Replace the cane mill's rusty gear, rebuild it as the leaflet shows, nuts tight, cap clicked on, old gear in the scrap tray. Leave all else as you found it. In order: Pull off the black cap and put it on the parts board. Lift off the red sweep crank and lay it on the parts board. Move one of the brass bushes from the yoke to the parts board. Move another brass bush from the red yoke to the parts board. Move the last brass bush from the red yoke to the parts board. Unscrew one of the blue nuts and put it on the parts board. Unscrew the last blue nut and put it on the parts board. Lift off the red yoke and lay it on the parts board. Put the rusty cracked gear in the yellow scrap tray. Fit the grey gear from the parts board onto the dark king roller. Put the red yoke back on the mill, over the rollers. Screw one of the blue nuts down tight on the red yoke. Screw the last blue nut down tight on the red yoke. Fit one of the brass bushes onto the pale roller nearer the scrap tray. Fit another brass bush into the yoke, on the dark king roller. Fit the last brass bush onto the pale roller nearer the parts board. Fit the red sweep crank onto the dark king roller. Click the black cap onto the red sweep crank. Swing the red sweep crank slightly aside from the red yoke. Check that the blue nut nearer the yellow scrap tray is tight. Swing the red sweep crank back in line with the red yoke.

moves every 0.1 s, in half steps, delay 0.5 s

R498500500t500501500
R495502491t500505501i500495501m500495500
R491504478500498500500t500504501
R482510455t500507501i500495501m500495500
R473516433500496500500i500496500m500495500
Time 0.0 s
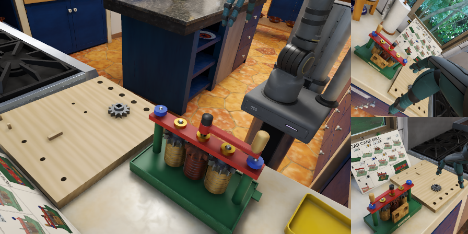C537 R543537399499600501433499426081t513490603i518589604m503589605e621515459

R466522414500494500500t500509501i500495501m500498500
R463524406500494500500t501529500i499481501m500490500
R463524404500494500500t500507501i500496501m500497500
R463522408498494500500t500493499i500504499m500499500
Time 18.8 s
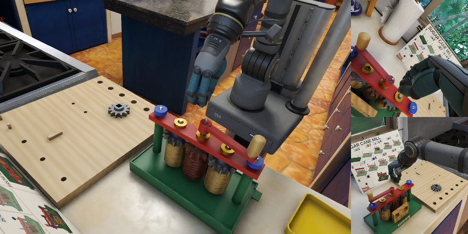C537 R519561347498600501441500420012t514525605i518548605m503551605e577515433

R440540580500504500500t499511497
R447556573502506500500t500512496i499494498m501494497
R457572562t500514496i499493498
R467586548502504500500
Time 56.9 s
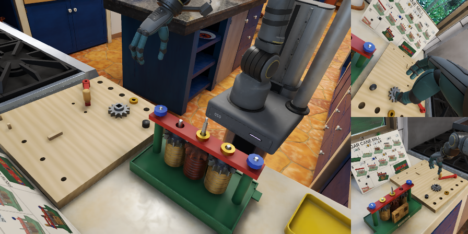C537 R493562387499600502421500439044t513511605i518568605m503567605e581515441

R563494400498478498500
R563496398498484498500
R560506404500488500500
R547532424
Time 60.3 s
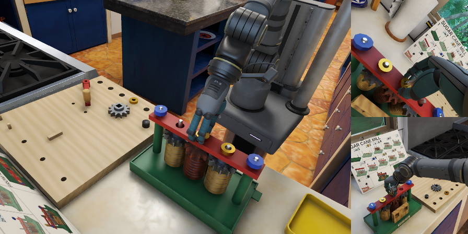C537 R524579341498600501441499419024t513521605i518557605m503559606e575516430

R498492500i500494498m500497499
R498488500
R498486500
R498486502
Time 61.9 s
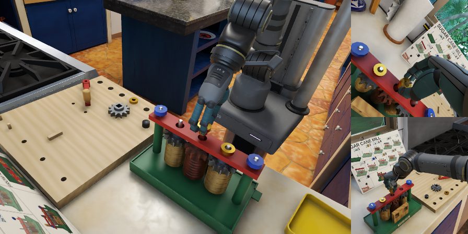C537 R523573341498600501441499419021t513523604i518556605m503557605e575516430

R500486502
R498486500
R498484500
R498486500
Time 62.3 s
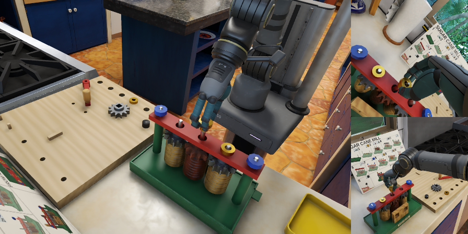C537 R524570341498600501441499419021t513523604i518556605m503557605e576516431

R500486500
R498486500
R498484500
R498486500
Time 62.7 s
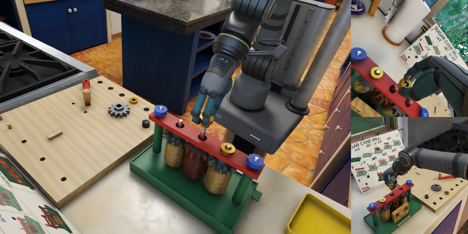C537 R524568341498600501441499419021t513523604i518556605m503557605e576516431

R498486502
R498486500
R498484502
R498484500
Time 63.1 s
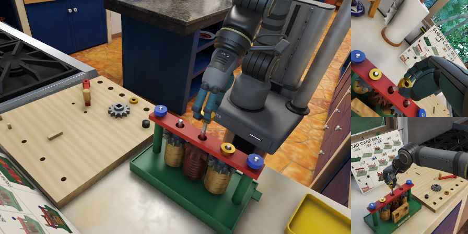C537 R524565341498600501441499419021t513523604i518556605m503557605e576516431

R500486502
R498490500
hold
R498496500
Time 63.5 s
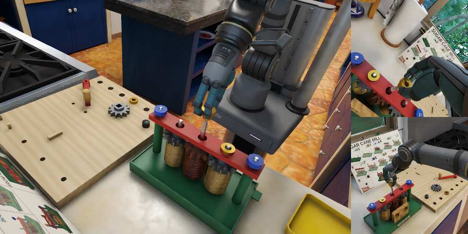C537 R523563341498600501441499419021t513523604i518556605m503557605e576516431

hold
hold
hold
R495500505
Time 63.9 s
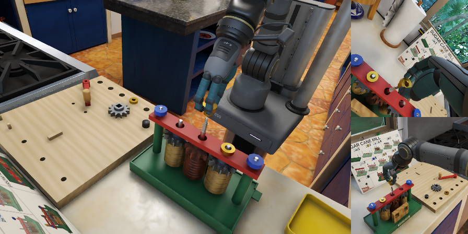C537 R524561341498600501441499419021t513523604i518556605m503557605e576516431

R492500513
R488500527
R482500540
R476500555500502500500
R468502568500506500500
R460502581500510498500
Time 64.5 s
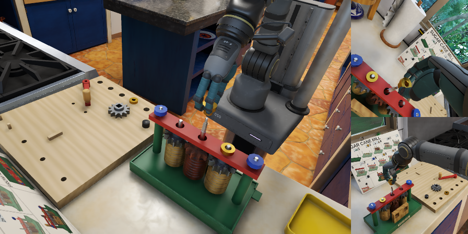C537 R523561341498600501441500419021t513523604i518556605m503557605e576516431

R455504590500514498500
R452510596500516500500
R452518596500516500500
R450530592500516500500
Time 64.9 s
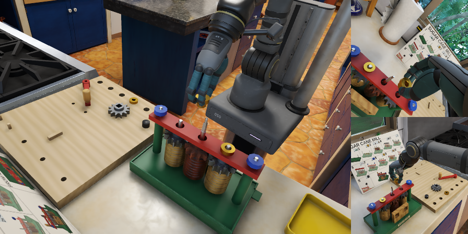C537 R520561349498600501441499420021t513523604i518556605m503557605e578515434

R449540586500516500500
R447548583502516500500
R450550582502516500500
R448550581502516500500
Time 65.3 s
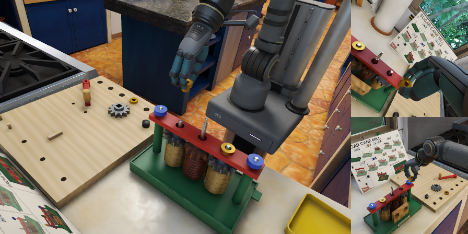C537 R513562364498600500434499425021t513523604i518556605m503557605e582515440

R450552580500518500500
R451558576500518500500
R456566568500518500500
R463578557502516500500
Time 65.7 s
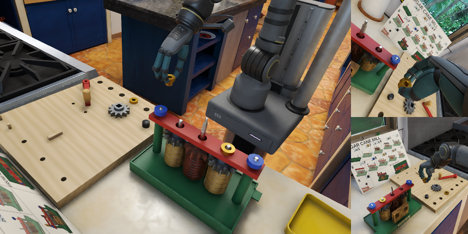C537 R504569380498600500427499431021t513523604i518556605m503557605e584515444

R473588545502514500500
R484590528
R489586517
R495572507500502500500
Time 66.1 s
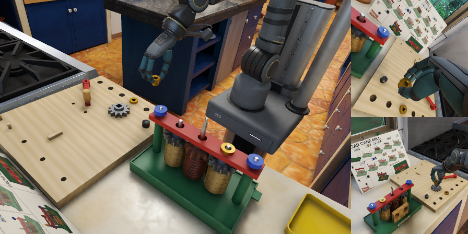C537 R495579393499600500420499440021t513523604i518556605m503557605e583515444

R496558501
R498542500
R498526500
R500514500
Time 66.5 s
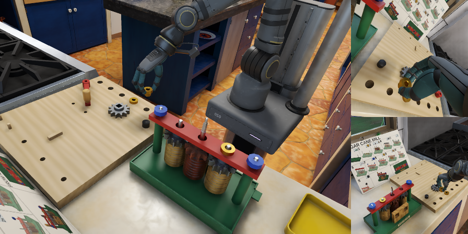C537 R491594401499600501416500446021t513523604i518556605m503557605e578515441

hold
hold
hold
hold
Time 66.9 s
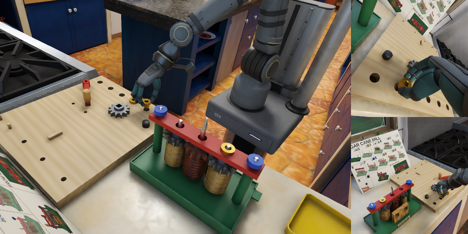C537 R490604401499600501416500446021t513523604i518556605m503557605e573515438

R498502500
R498506500
R498508500
R498510500
R498510500
R498510500
